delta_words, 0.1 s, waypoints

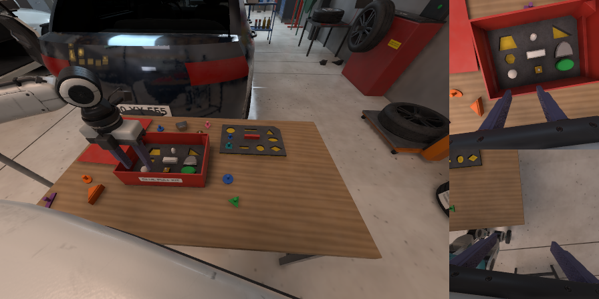R 442 188 64, 0 100 0, 96 0 -29, 128. L -276 403 284, 0 100 0, 100 0 -7, 60. Base. Head 17 49. Camera 521, 0 76 65, 100 0 0

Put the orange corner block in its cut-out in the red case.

R right 0 tipaway 0 L left 49 up 1 near 12 ccw 3 B500500500 E499500
